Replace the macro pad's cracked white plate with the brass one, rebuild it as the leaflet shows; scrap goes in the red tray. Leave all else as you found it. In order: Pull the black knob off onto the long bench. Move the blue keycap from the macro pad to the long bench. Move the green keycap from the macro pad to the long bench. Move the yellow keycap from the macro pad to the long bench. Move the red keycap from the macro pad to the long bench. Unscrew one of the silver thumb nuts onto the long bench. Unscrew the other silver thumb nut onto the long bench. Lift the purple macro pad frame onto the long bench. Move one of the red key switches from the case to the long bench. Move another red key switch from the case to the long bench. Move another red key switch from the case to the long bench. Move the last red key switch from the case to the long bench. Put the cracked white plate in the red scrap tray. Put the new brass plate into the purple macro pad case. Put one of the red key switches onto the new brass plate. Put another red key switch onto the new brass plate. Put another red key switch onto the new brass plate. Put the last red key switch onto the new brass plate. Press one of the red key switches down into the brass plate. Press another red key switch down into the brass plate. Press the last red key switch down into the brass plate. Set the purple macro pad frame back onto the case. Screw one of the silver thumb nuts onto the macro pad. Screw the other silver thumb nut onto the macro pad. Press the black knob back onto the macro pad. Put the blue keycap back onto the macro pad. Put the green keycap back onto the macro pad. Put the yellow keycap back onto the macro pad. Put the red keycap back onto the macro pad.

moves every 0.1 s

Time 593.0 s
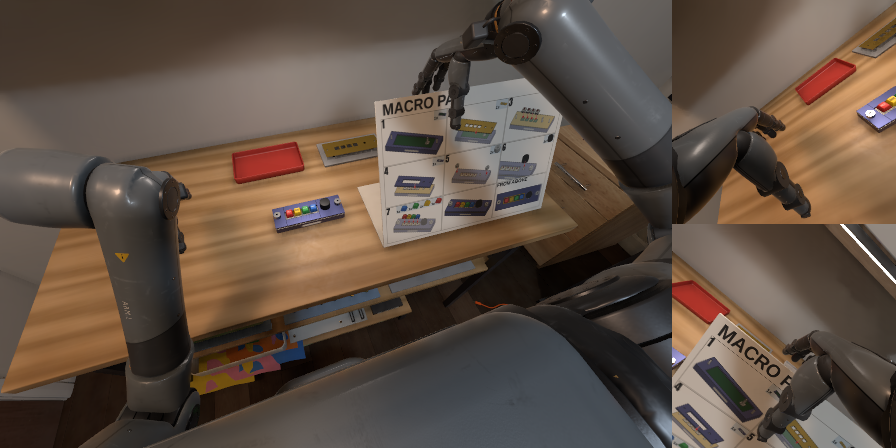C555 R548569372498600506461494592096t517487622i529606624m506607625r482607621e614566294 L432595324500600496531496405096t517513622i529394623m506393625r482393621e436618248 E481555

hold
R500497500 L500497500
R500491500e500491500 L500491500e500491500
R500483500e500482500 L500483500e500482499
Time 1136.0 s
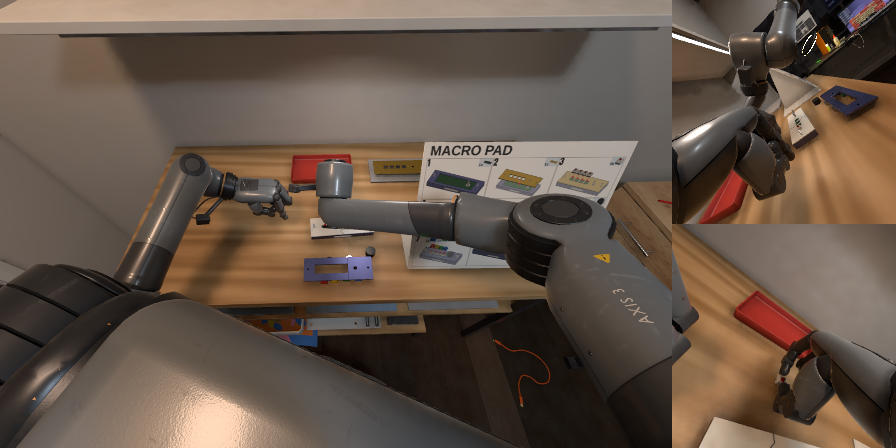C556 R498643375501600508502492600003t517531608i525557609m506545564r486543556e566568295 L466636352537593506407537492000t523457581i523453624m506456575r487459567e410610267 E522556

R499511506
R500510503
R500508501
hold
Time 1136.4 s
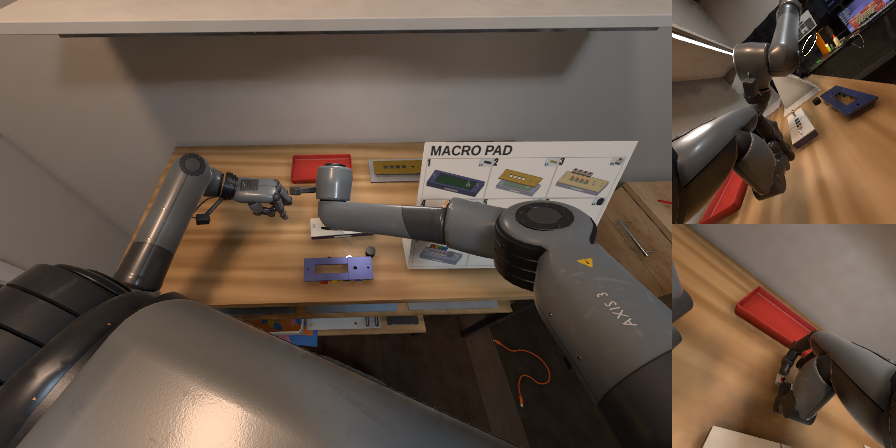C556 R498647376501600509502491600003t517532608i525557609m506545564r486543556e563570294 L466636352537593506407537492000t523457581i523453624m506456575r487459567e410610267 E522556

hold
R500500500
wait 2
R500502500
R500503499
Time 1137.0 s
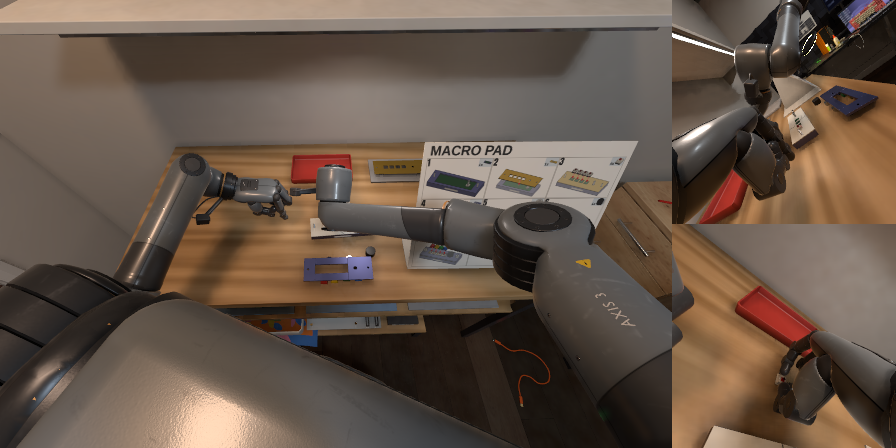C556 R498648376501600509502491600003t517532608i525557609m506545564r486543556e563571294 L466636352537593506407537492000t523457581i523453624m506456575r487459567e410610267 E522556

hold
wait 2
Rt501503499i500498499
Rt500500501i500499500
Rt500499500i500501500
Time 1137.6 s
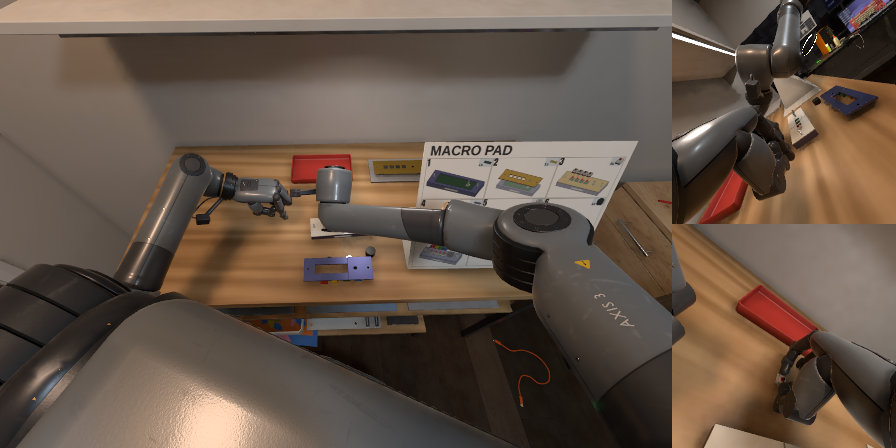C556 R498648376501600509502491600003t517531608i525557609m506545564r486543556e563571294 L466636352537593506407537492000t523457581i523453624m506456575r487459567e410610267 E522556

Rt500498500i500502500
Rt500497500i500503500
Rt500496500i501506500m500499503r500499503
Rt500499500m500500506r500498506
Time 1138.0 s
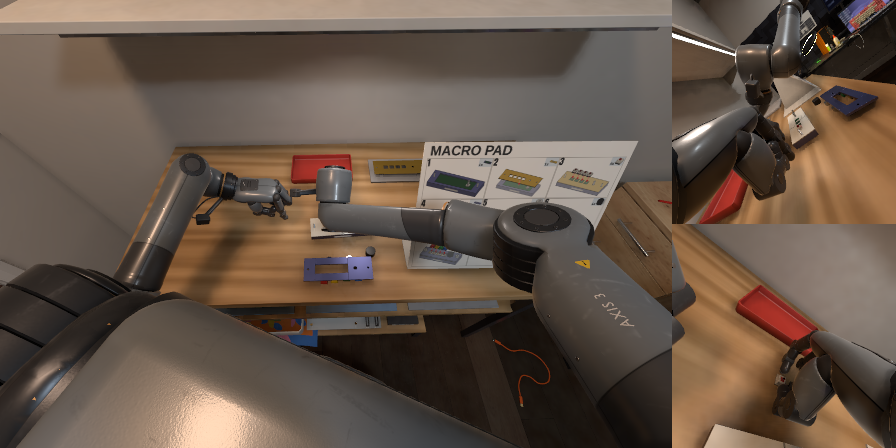C556 R498648376501600509502491600008t517528608i525561609m506544565r487542558e563571294 L466636352537593506407537492000t523457581i523453624m506456575r487459567e410610267 E522556

Rm500500506r500497507
Rm500500506r500498506
Rm500500505r500499504
Rm500499505r500500503
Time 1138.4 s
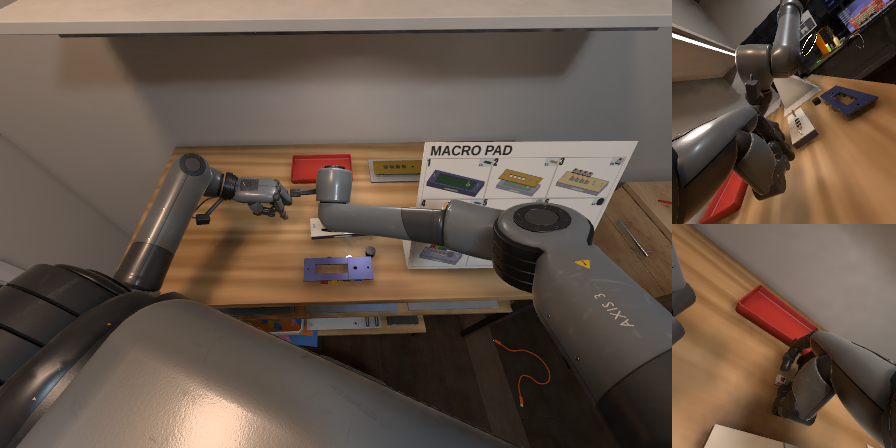C556 R498648376501600509502491600009t517529608i525564609m506544573r487540565e563571294 L466636352537593506407537492000t523457581i523453624m506456575r487459567e410610267 E522556

hold
hold
R500495499t500499500i500501500
R500489497e505491502
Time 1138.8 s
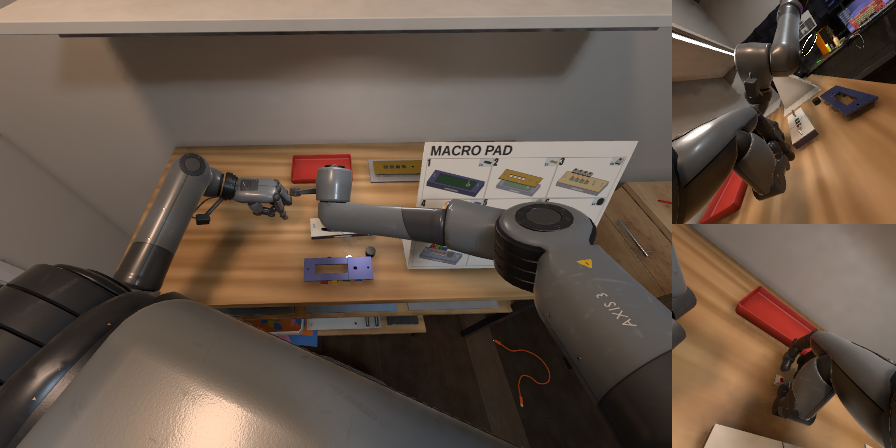C556 R498647376501600509502491600009t517529608i526564609m506543575r487540566e563571294 L466636352537593506407537492000t523457581i523453624m506456575r487459567e410610267 E522556

R499485493
R499483489
R497484483
R497487479
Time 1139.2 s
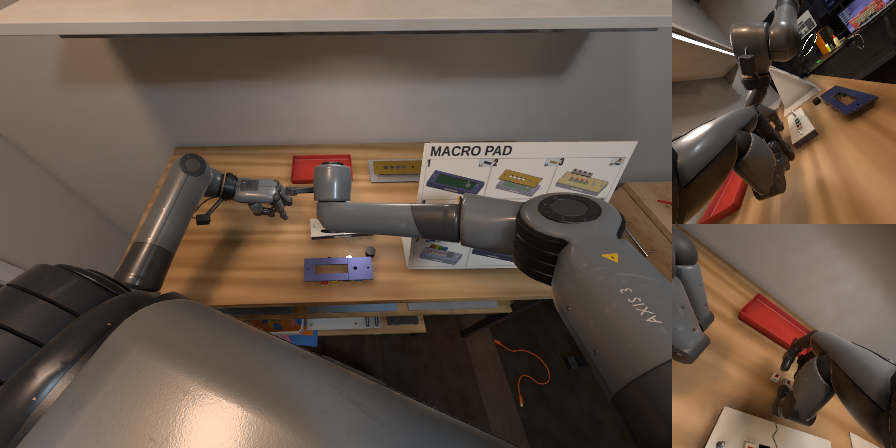C556 R497640370501600509502491600010t517528608i526565609m506543575r487540566e568567295 L466637352537593506407537492000t523457581i523453624m506456575r487459567e410610267 E522556

R496491478
R497495477e509495499
R498499476
R498500475
